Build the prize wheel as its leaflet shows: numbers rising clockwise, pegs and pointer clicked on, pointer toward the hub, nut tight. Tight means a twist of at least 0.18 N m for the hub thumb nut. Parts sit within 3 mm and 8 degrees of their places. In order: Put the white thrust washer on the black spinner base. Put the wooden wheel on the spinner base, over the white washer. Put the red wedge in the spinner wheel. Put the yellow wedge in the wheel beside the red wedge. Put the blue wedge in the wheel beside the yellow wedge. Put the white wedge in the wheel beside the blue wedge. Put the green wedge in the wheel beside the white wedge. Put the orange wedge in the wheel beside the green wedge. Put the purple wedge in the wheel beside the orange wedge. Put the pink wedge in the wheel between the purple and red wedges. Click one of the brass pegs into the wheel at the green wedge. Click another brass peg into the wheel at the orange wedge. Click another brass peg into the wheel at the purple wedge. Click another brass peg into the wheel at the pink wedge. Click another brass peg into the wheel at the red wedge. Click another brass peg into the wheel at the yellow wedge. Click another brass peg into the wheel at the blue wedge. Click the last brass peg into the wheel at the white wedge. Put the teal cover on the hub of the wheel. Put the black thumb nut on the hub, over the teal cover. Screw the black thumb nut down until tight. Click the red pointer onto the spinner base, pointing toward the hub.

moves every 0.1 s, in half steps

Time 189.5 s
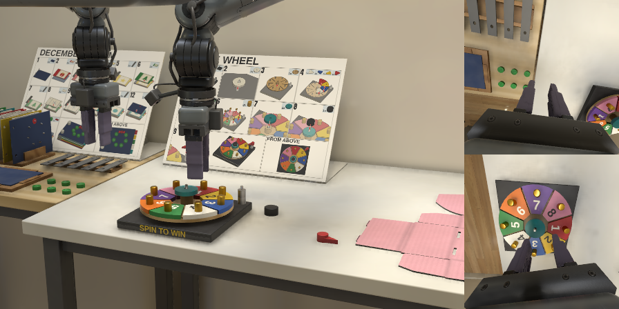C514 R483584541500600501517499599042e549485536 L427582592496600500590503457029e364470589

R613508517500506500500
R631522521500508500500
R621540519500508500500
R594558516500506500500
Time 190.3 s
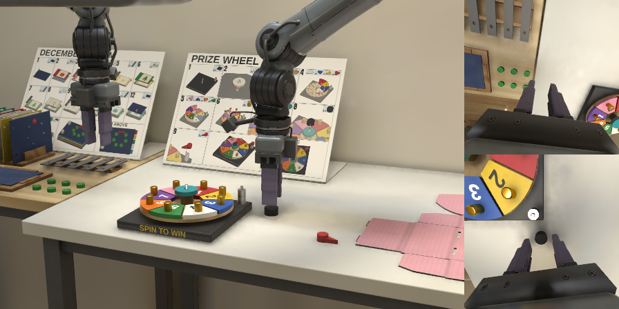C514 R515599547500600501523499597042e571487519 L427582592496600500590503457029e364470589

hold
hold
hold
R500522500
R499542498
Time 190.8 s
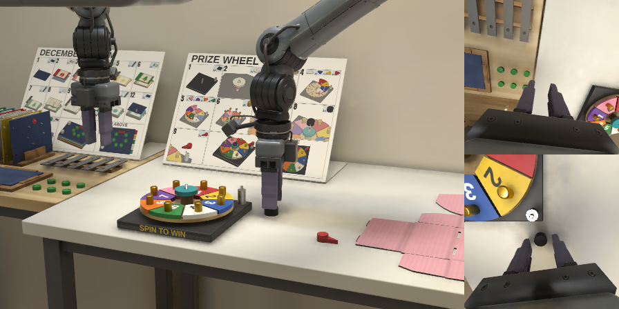C514 R515602547500600501523499597042e570488519 L427582592496600500590503457029e364470589

R498532497
R497512499
hold
hold
R499500498500500500460
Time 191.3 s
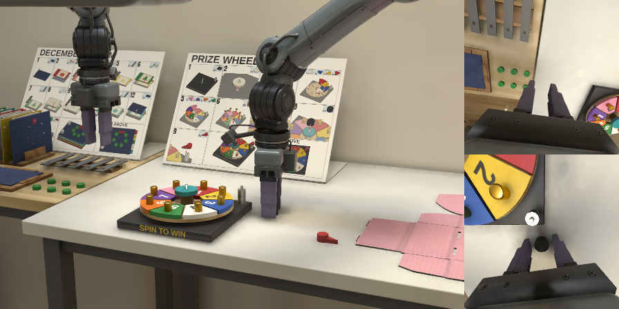C514 R515605547500600501523499597042e569491519 L427582592496600500590503457029e364470589

R500500500500500500460
R500500500500500500460
hold
R500500500500500500463
hold
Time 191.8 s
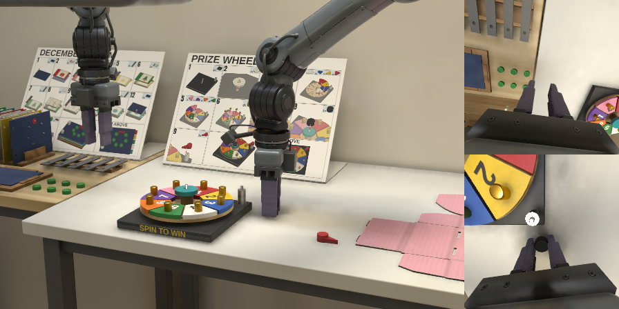C514 R515605547500600501523499597027e569491519 L427582592496600500590503457029e364470589

hold
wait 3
R500468500
R496436497500498500500
R477424497500482500500e501448518
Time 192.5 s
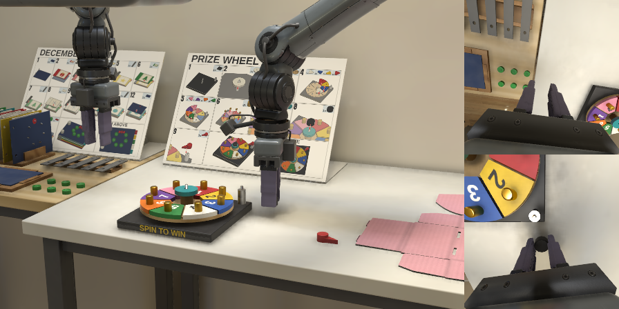C514 R515598546500600501523499597027e571487518 L427582592496600500590503457029e364470589

R447426491499460498500e479452537
R406444484499428498500e444472559
R374466476498402501500e411488575
R364488475500394500500e390498578
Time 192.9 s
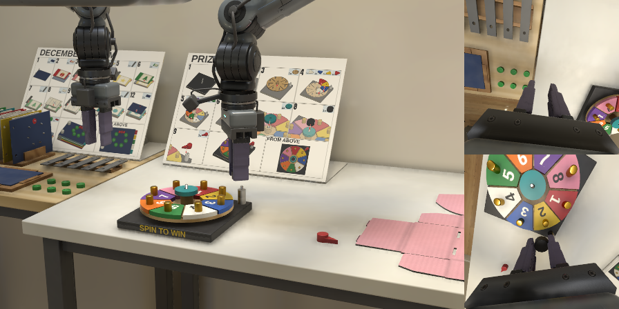C514 R496585542499600501471499596027e560480530 L427582592496600500590503457029e364470589

R375500478500402500500e386502566
R413502484498432501500
R451500491498464501500
R482502496500484500500
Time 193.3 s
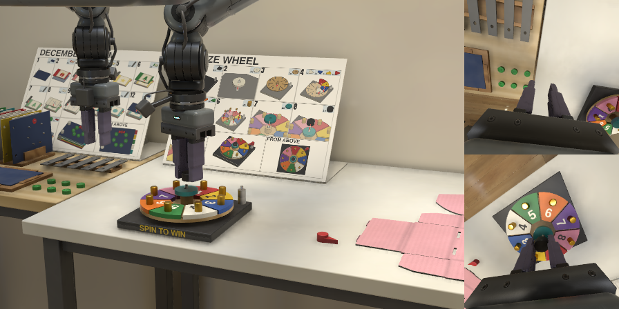C514 R476585538499600500426500567027e541480541 L427582592496600500590503457029e364470589

hold
R500502500
hold
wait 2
R500502500
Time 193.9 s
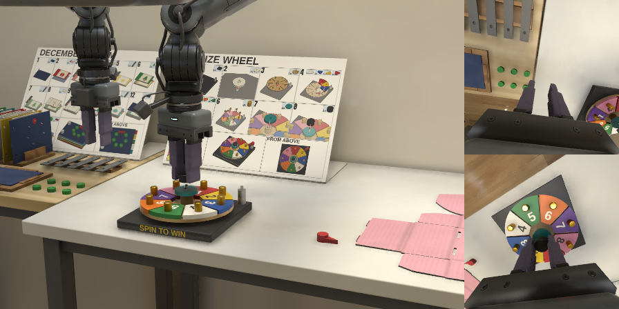C514 R476586538499600500424499565027e540480541 L427582592496600500590503457029e364470589

R498506501
R498508501
R500510500
R500510500
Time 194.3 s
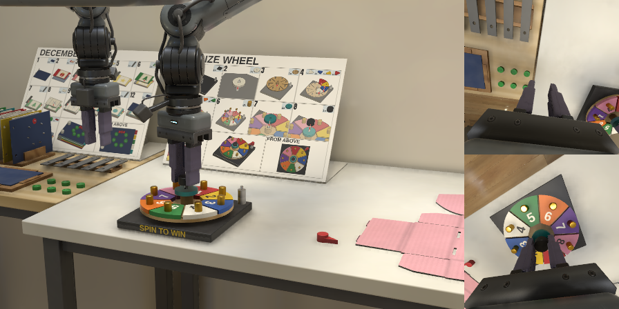C514 R475587538499600500424499565027e540481541 L427582592496600500590503457029e364470589

R500510500
hold
hold
R497502499501532502500
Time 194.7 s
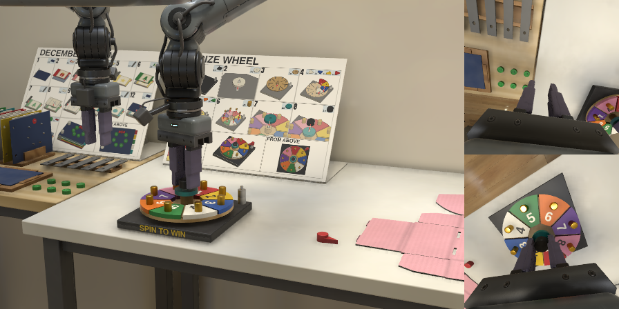C514 R475588538500600500424500565027e539482541 L427582592496600500590503457029e364470589

R497502499501566502500
R497502499500588500500
R498502501500604500500
R498502501501610502500
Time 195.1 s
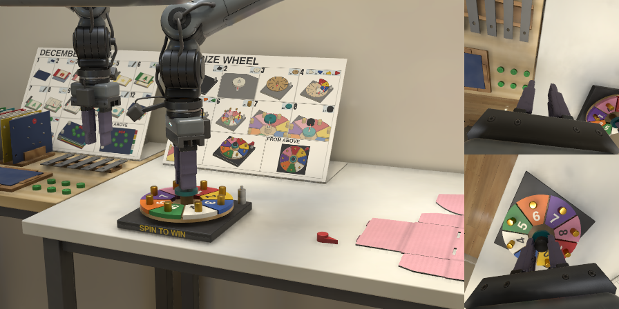C514 R475588539500600501478499598027e542488539 L427582592496600500590503457029e364470589

R498502501501612502500
R498502501500614500500e503508496
R498500501500612500500e500500500
R498500501500612500500e499496503
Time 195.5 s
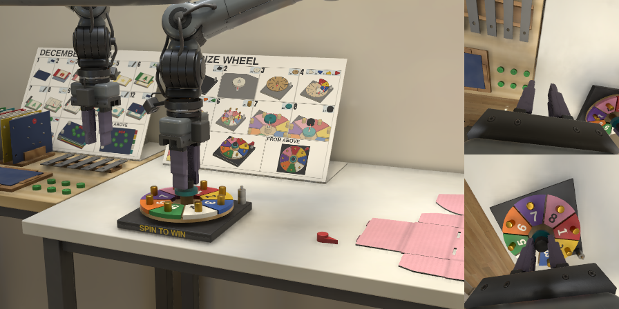C514 R475589540501600501559499580027e543491537 L427582592496600501590503457029e364470589

R498500501500612500500
R498502501500612500500e500500500
R498502501500612500500e498498501
R498502501500612500500e500502500
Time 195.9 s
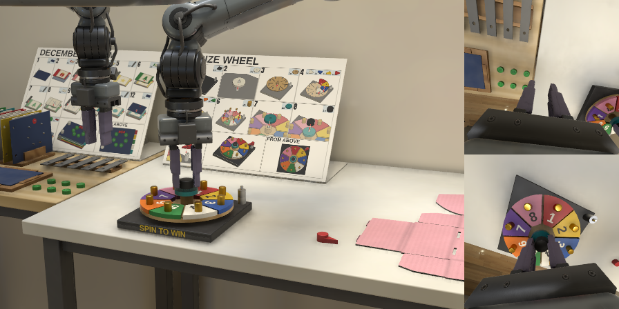C514 R476589541501600500600499507027e543491537 L427582592497600501590503457029e364470589

R498502501500612500500e500502500
R498502501500612500500e500500500
R498502501500610500500e498498501
R498502501500610500500e501506497
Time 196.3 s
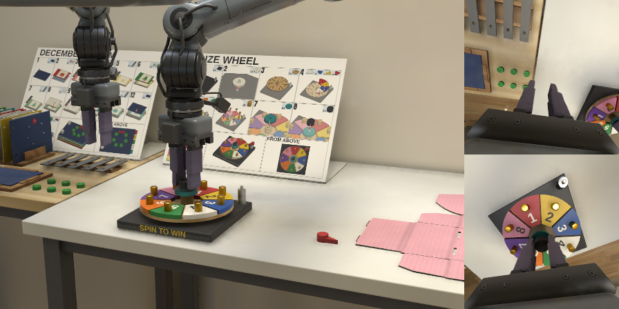C514 R477589541501600499571499429027e543491537 L427582592497600500590503457029e364470589

R497502499500612500500e498500501
R497502499500614500500e498500501
R497502499500612500500e498498501
R497502499500612500500
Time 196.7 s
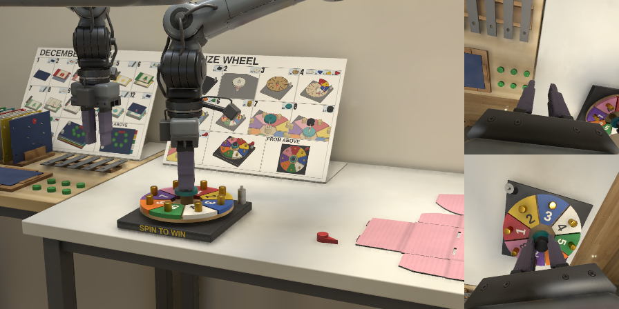C514 R478589540500600499492499400027e543491537 L427582592496600500590503457029e364470589

R497502499500612500500e498502501
R497502499500612500500e498500501
R497502499500610500500e497498502
R497502499500610500500e500502500
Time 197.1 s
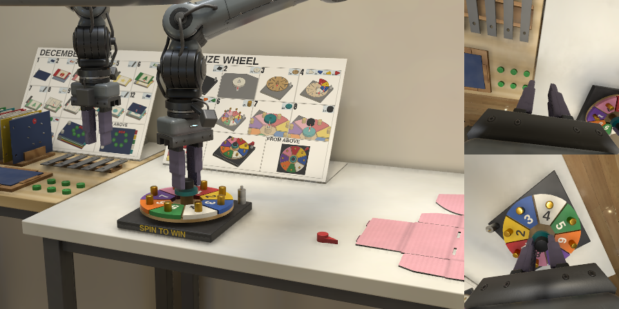C514 R477589538499600499420499441027e543491537 L427582592497600500590503457029e364470589

R497500499500604500500
R497500499500564500500
R498500501500522500500
hold
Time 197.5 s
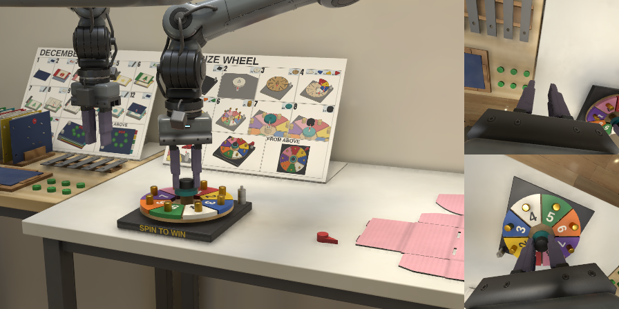C514 R477589538499600500401499487027e544494536 L427582592497600500590503457029e364470589

hold
R498500501500500500515
R498500501500500500510
hold
hold
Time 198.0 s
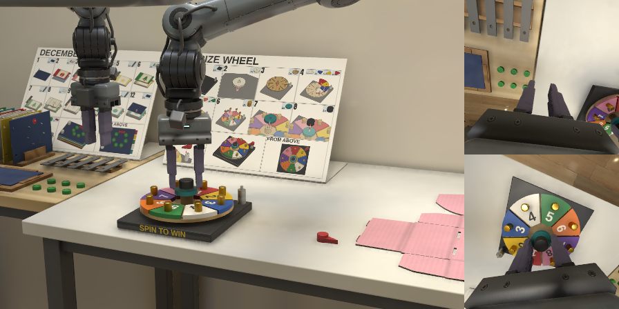C514 R476589538499600500401499487037e544494536 L427582592496600500590503457029e364470589

R500502500500490500500
R502502499500450500500e496480509
R500500500500408500500
R499498503500388500500
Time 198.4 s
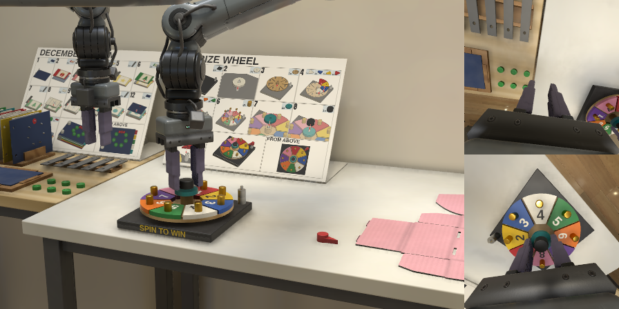C514 R477589539499600499418499443037e543490537 L427582592496600500590503457029e364470589

R500498500500384500500
R502500499500386500500e488462516
R500500500500386500500
R500498500500386500500
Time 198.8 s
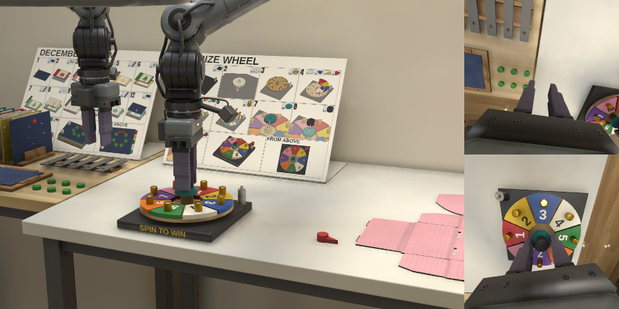C514 R477589540500600499493499400037e540483541 L427582592496600500590503457029e364470589

R500498500500386500500e480464513
R500500500500384500500
R501500502500384500500
R500500500500386500500e475462512
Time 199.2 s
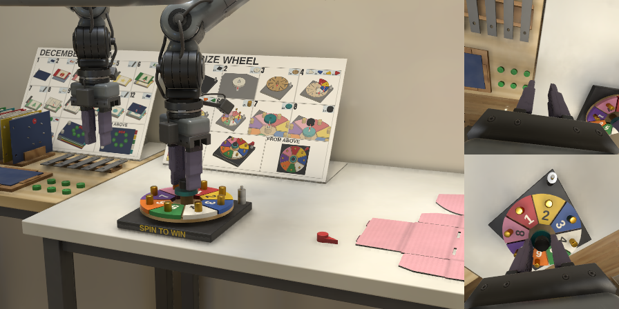C514 R477589541501600500573499432037e535475543 L427582592496600500590503457029e364470589

R500498500500386500500
R500498500500386500500e489484504
R500500500500386500500e498496501
R500500500500386500500e500500500
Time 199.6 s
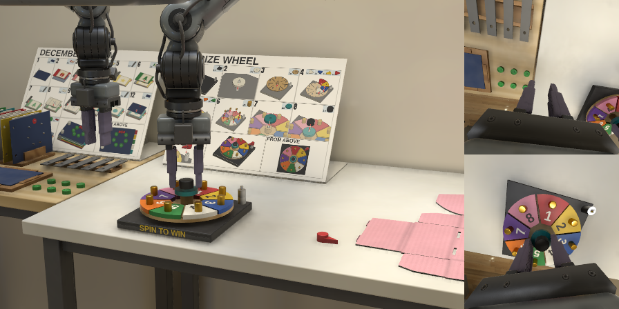C514 R476589541501600500599499513037e532470545 L427582592496600500590503457029e364470589

R498500501500384500500e498498501
R500500500500384500500e498496501
R502500499500386500500e502502499
R502502499500386500500e498496501
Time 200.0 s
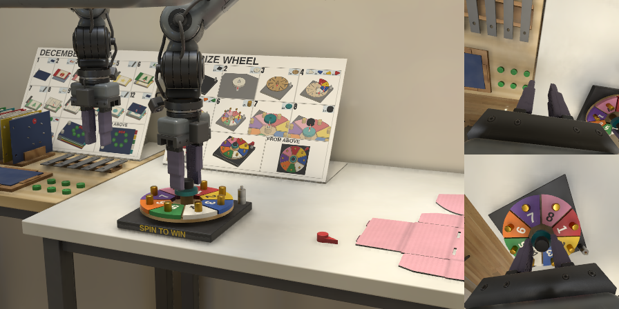C514 R475589540500600501553499585037e532470545 L427582592496600501590503457029e363470589

R500502500500386500500e500500500
R501500502500384500500e505508497
R500500500500384500500e502502499
R500500500500386500500e502502499
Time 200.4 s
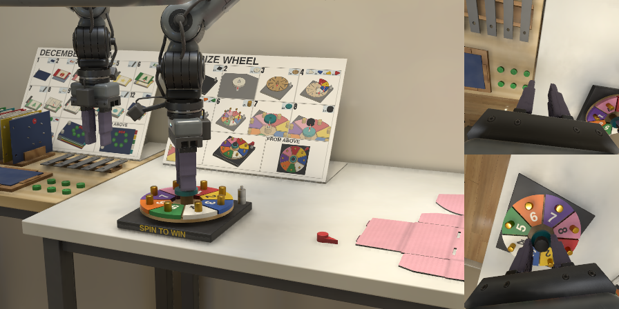C514 R475589539500600501467499594037e532470545 L427582592496600500590503457029e364470589

R500500500500386500495
R500500500500386500500
R500500500500394500463
R500500500500434500500
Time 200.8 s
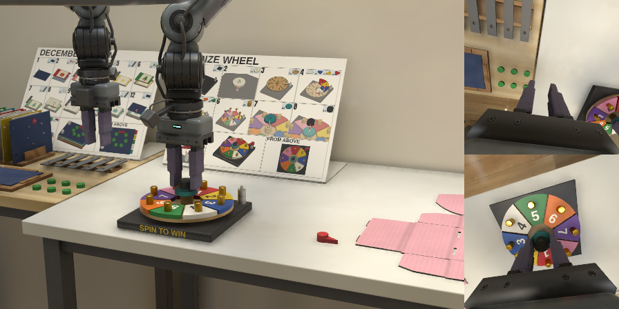C514 R476589538499600501409499542028e528466546 L427582592496600500590503457029e364470589

R500500500500478500500
hold
R500500500500508500500
R500498500500548500500
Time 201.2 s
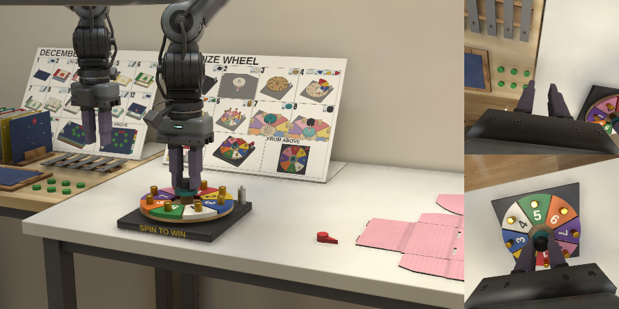C514 R476589538499600501411499545027e527465546 L427582592496600500590503457029e364470589

R500498500500592500500
R500498500500612500500
R500498500498616501500
R500498500498614501500
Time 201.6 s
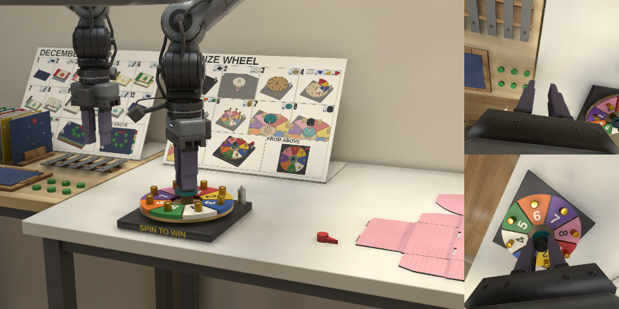C514 R475589539500600501475499597027e534473544 L427582592496600500590503457029e364470589

R498498501500614500500
R498498501500614500500
R500498500500616500500
R498498501500616500500
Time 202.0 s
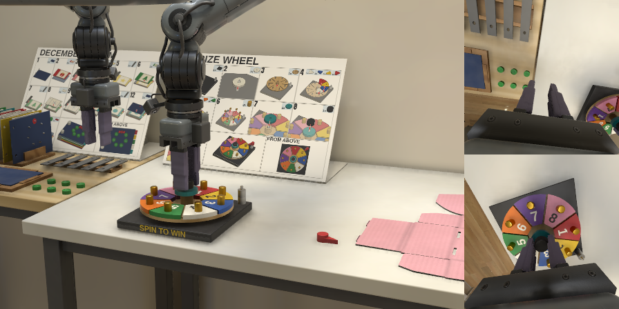C514 R475589540501600501559499581027e539481541 L427582592496600500590503457029e364470589

R498498501500614500500e516530488
R498498501500614500500
R498498501500616500500
R498498501500616500500
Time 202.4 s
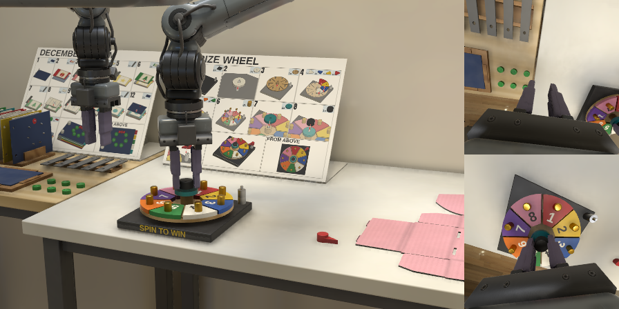C514 R476589541501600500600499505027e542489538 L427582592497600500590503457029e363470589

R498498501501614502500e510518490
R498498501500614500500e502500499
R500498500500614500500e500498500
R500496500500616500500e501494502
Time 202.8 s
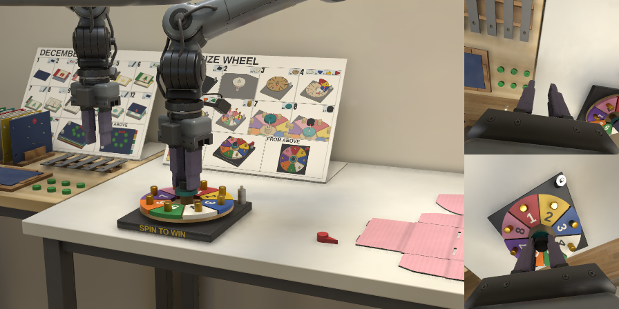C514 R477589540501600499568499426027e543491537 L427582592496600500590503457029e364470589

R500496500500616500500
R500496500500614500500e500498500
R500496500500614500500e497496502
R498498501500614500500e497492504
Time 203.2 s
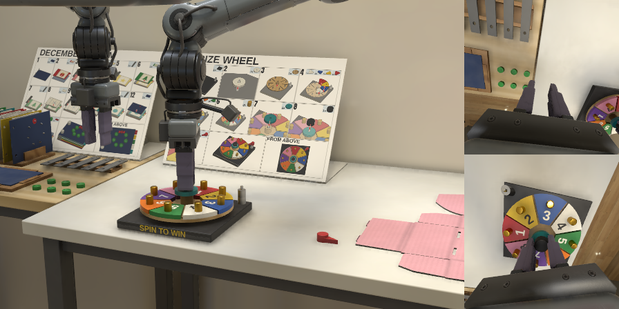C514 R477589540500600499486499401027e544492536 L427582592496600500590503457029e364470589

R498498501500616500500e500500500
R498498501500616500500e499494503
R498496501500614500500
R498496501500614500500e507518492
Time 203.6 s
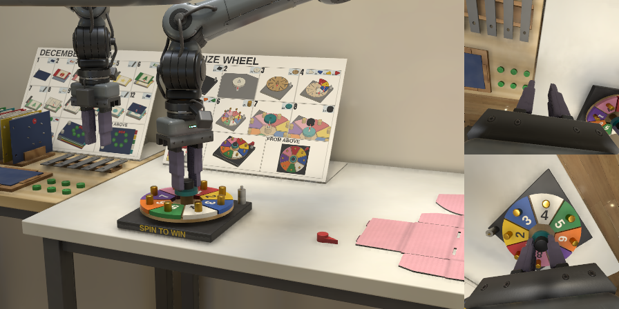C514 R477589538499600499414499448027e544492536 L427582592496600500590503457029e364470589

R499496503500608500500
R499496503500566500500
R499496503500522500500
hold
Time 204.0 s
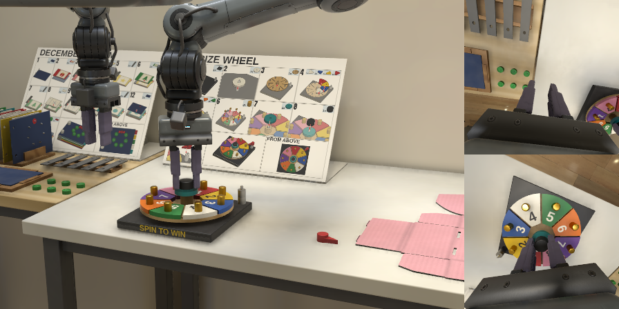C514 R477589538499600499401499487027e545496535 L427582592496600500590503457029e364470589

hold
R499496503500500500515
R499496503500500500510
hold
hold
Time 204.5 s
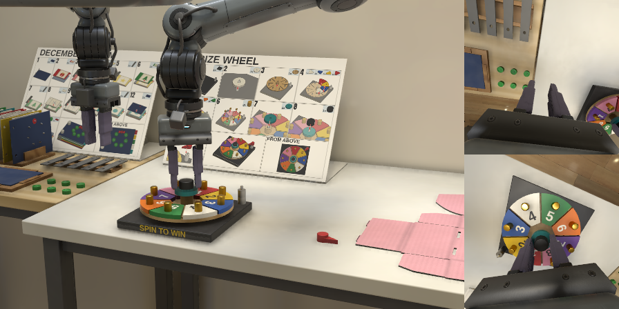C514 R476589539499600499401499487038e544495535 L427582592496600500590503457029e364470589

R500498500
hold
R501500497500492500500
R500500500500450500500
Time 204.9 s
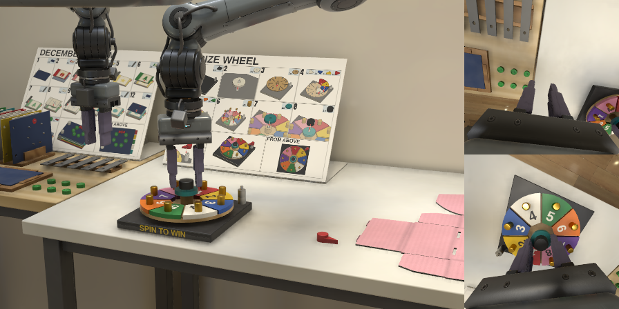C514 R477589538499600499402499479037e544495535 L427582592496600500590503457029e364470589

R500502500500406500500e494470515
R500502500501390502500
R502500499500386500500
R502498499500386500500e490466515
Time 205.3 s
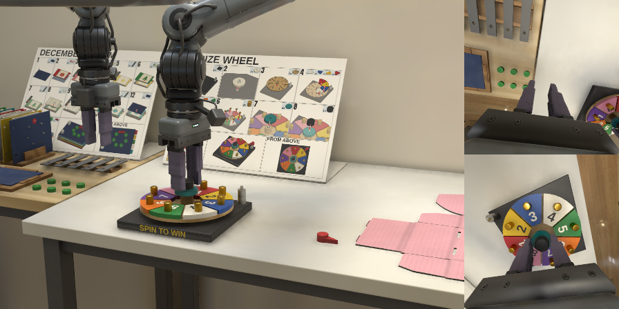C514 R477589539500600499451499413037e543489538 L427582592496600500590503457029e364470589

R498498501500386500500
R501500502500384500500
R499500498500384500500e481464515
R500500500500386500500
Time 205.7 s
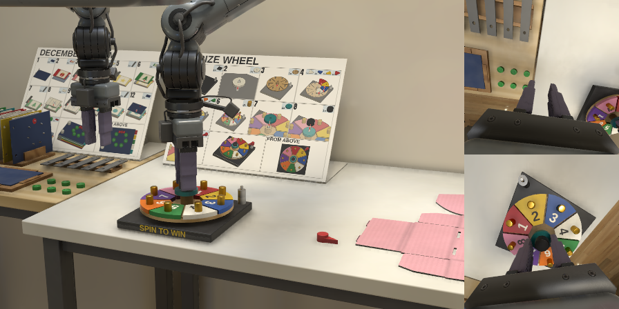C514 R477589540501600499537499407037e539481541 L427582592496600500590503457029e364470589

R500498500500386500500
R500500500500386500500e476460514
R499500498500386500500
R500500500500384500500
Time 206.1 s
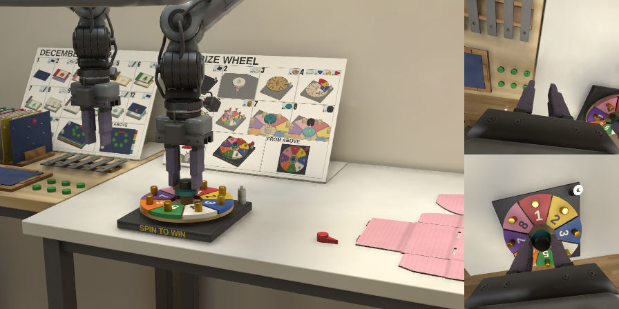C514 R476589541501600500595499469037e534473544 L427582592496600500590503457029e364470589

R502500499500384500500e487480505
R500500500500386500500e492492502
R500500500500386500500e502502499
R500500500500386500500e504500500
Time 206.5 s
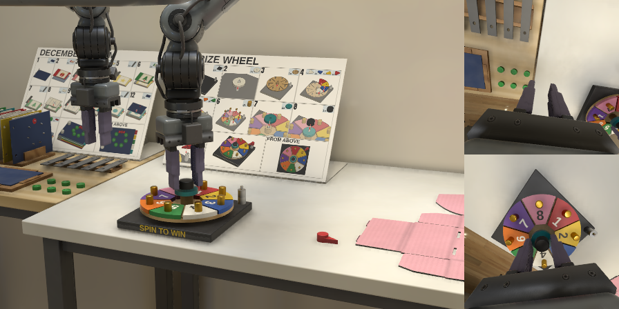C514 R475589540501600501584499554037e532470545 L427582592496600500590503457029e364470589

R500500500500386500500e498496501
R500500500500384500500e504500500
R498500501500384500500e497494502
R500500500500386500500e500500500
